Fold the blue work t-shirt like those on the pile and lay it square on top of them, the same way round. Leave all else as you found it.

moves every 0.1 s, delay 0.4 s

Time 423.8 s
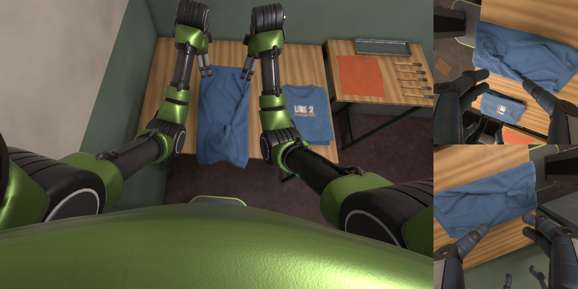C570 R529651377485597484474480405050t500466646i512533647m488533646e546634294 L489652382513598482489520597050t500534645i512467646m488467646e462634301

B549501500
B547501499
B543501499
B539501500
B534501500
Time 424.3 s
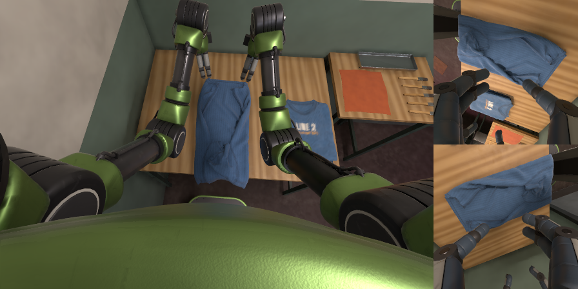C570 R529651377485597484474480405050t500466646i512533647m488533646e546634294 L489652381513598482489520597050t500534645i512467646m488467646e462634300

B528501500
B522500500
B515500500
hold
hold
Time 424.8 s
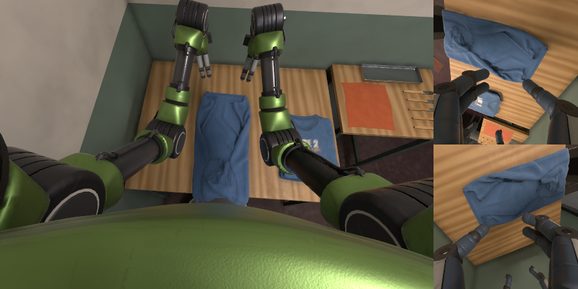C570 R529651376485597484474480405050t500466646i512533647m488533646e546634292 L489652380513598482489520597050t500534645i512467646m488467646e462634299

hold
hold
hold
hold
hold
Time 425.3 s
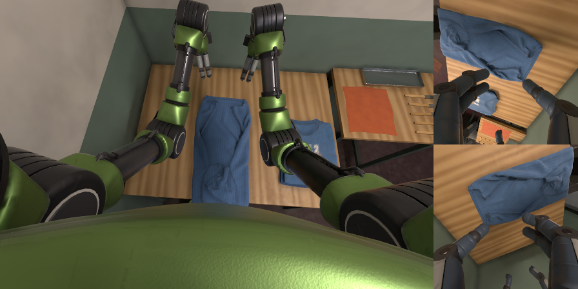C570 R529651376485598484474480405050t500466646i512533647m488533646e546634293 L489651381513598482489519597050t500534645i512467646m488467646e462634300

hold
hold
hold
hold
hold
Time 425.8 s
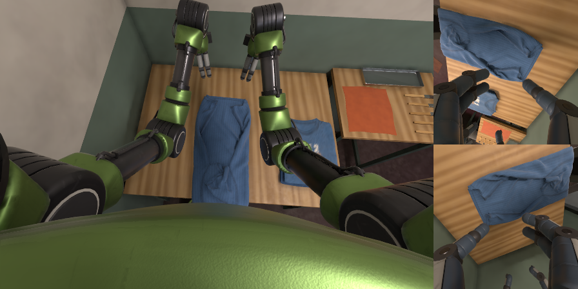C570 R529651377485597484474480405050t500466646i512533647m488533646e546634293 L489652381513598482489520597050t500534645i512467646m488467646e462634300

hold
R500501499 L500501499
R500504499e500504501 L500504499e500504501
R500510498e500510502 L500509498e500510502
R500515498e500516502 L500515498e500516502
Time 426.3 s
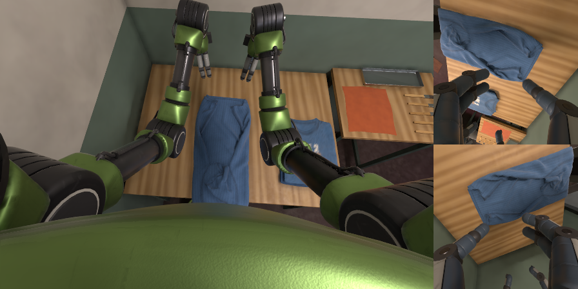C570 R529651377485598484474480405050t500466646i512533647m488533646e546634294 L489652381513598482489520597050t500534645i512467646m488467646e462634300

R500520499e500520502 L500520499e500520502
R500525499e500523501 L500525499e500523501
R500530499e500525500 L500530499e500525500
R500529499e500525499 L500529499e500525500
R500526499e500524501 L500526499e500524500
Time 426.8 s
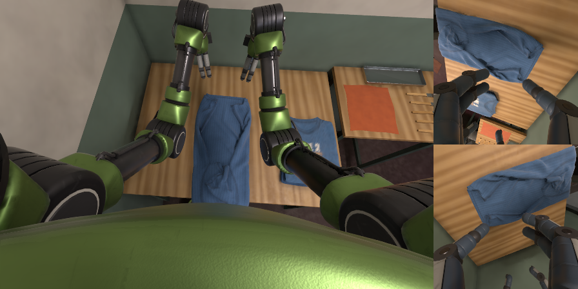C570 R529651377485598484474480405050t500466646i512533647m488533646e546634294 L489652381513598482489519597050t500534645i512467646m488467646e462634300

R500524499e500523501 L500524498e500523501
R500522498e500523502 L500522498e500523501
R500523498e500523502 L500523499e500523502
R500522499e500523502 L500522499e500523502
R500524499e500523502 L499524499e500523502
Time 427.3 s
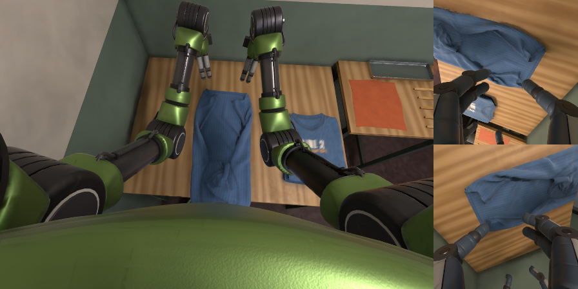C570 R529653377485597484474480405050t500466646i512533647m488533646e546634293 L489654381513598482489520597050t500534645i512467646m488467646e462634300

R500523499e500523502 L499523499e500523502
R500524499e500524501 L500524499e500524501
R500523499e500524502 L500523499e500524502
R500524499e500524502 L500524499e500524502
R500524499e500524501 L500524499e500524501
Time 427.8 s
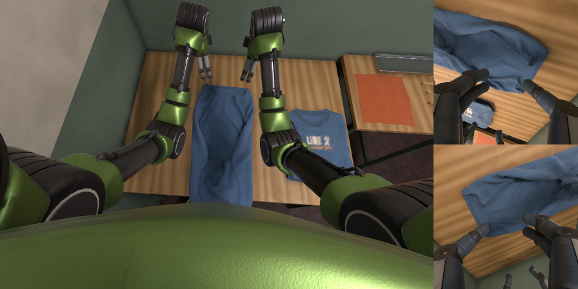C570 R529653377485597484474480405050t500466646i512533647m488533646e546634293 L489653381513598482489520597050t500534645i512467646m488467646e461634300

R500525499e500524501 L500525499e500524501
R500525499e500524501 L500525498e500524501
R500524499e500524501 L500524498e500524501
R500522499e500523502 L500522499e500523502
R500523499e500523502 L500523499e500523502
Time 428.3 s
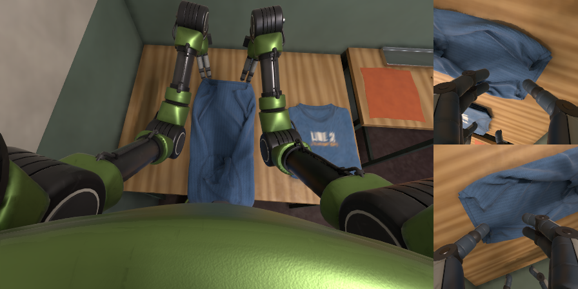C570 R529653377485598484474480405050t500466646i512533647m488533646e546634293 L489653381513598482489519597050t500534645i512467646m488467646e461634300

R500523499e500523501 L500523499e500523502
R500523499e500523501 L500523499e500523501
R500522498e500523501 L500522499e500523501
R500521498e500523502 L500521499e500523502
R500519499e500523503 L500519499e501522503
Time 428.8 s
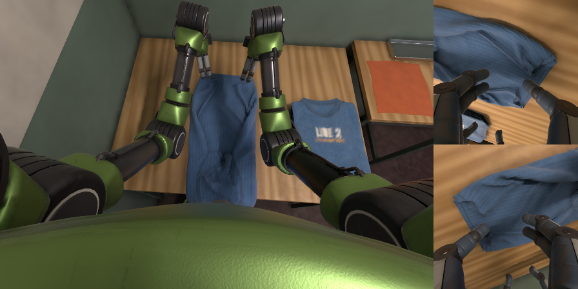C570 R529653377485597484474480405050t500466646i512533647m488533646e546634293 L489653381513598482489520597050t500534645i512467646m488467646e461634300

R500514499e499518504 L500514499e501519503
R500509499e500511503 L500509499e501511503
hold
hold
hold
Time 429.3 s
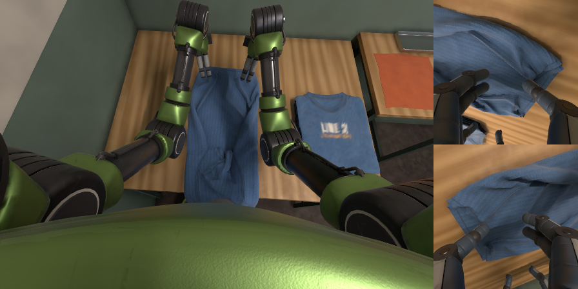C570 R529651377485598484474480405050t500466646i512533647m488533646e546634294 L489652381513598482489520597050t500534645i512467646m488467646e462634300

R498504505501498500500t500501500i500499500m500499500 L502503506501502500500
R496507512503496499500t500506499i500495499m500496499 L505506514503504500500t500494499i500505499m500505499
R495511518504494499500t500503500i500497500m500497500 L508509521504506500500t500497500i500503500m500503500
R495513520505493499500t500506499i500495500m500495500 L509512523505507501500t500494499i500505499m500505499
R495514521506492499500t500499500i500500501m500500501 L509513525505508501500t500487497i500511498m500511498
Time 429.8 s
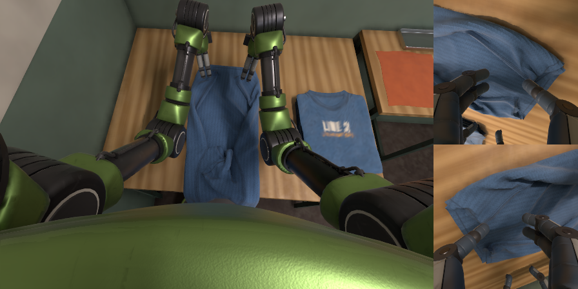C570 R529651377485598484475481405050t500466646i512533647m488533646e546634294 L489652382512598482489519598050t500534645i512467646m488467646e462634301

R495515521507491499500t500499500i500501500 L509513525506509501500t500501501i500499501m500499501
R495516518507490498500m500501500 L508514522506510500500i500497501
R496516514507490498500 L507515518507510500500
R497516509506491499500 L504516511506508500500
R499516504505493499500 L502517504505506500500
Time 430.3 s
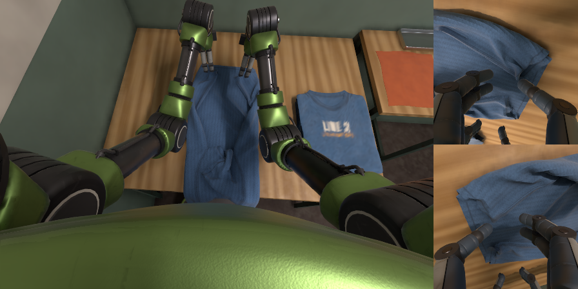C570 R527657387488599490486488402043t500470645i512529647m488530647e545632296 L493657393509599487501513599031t500524643i512476645m488476645e463630305

R500517500 L501516501
R500518498502499500500 L500516500502502500500
R500517498 L500515500
R500515499 L500515499
R500513499 L500513499
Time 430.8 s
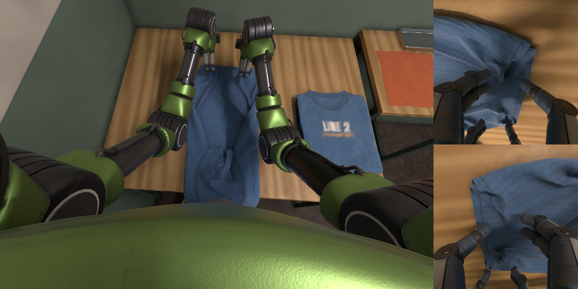C570 R526665391491600496498496400044t500469645i512530647m488530647e546633294 L495665398508599494512505599044t500531645i512471646m488470647e463631304

R500512499 L500512499
R500511498 L500511499
R500509498 L500509499
L499506499
R500502499
